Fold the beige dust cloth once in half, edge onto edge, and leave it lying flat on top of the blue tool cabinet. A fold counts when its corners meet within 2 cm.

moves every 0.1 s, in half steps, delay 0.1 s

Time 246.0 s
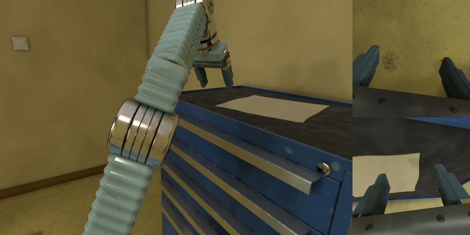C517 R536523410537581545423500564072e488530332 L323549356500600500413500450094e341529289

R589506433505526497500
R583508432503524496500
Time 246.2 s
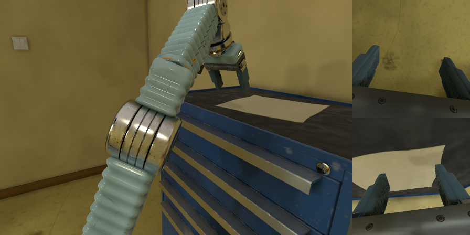C517 R546523403542580542430500571072e489530329 L323549356500600500413500450094e341529289

R570508438503520496500
R555504446502518498497
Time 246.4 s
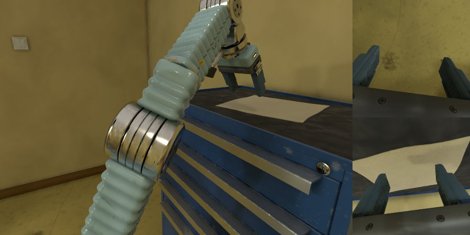C517 R554525397546579539435500576072e489530326 L323549357500600500413500450094e341529289

R531500466
R512498486
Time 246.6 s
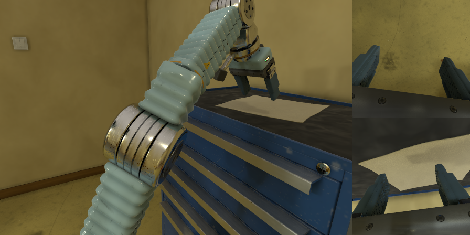C517 R559525392549579537440499580069e489530325 L323549356500600500413500450094e341529289

hold
hold
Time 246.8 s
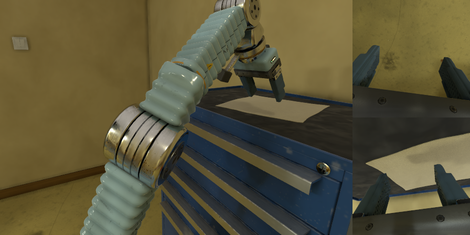C517 R560525391549579537440499580069e490531325 L323549357500600500413500450094e341529289

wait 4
R498494498
hold
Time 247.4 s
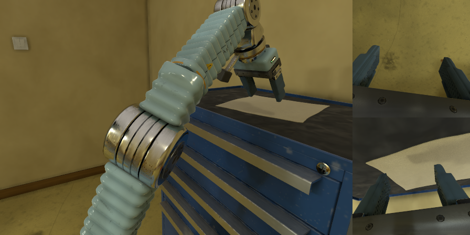C517 R559525391549579537440499580069e490531325 L323549357500600500413500450094e341529289

hold
hold
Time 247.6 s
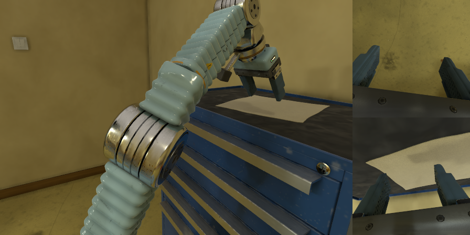C517 R559525391549579537440499580069e489530325 L323549357500600500413500450094e341529289

R522508515
R542520533500502500500
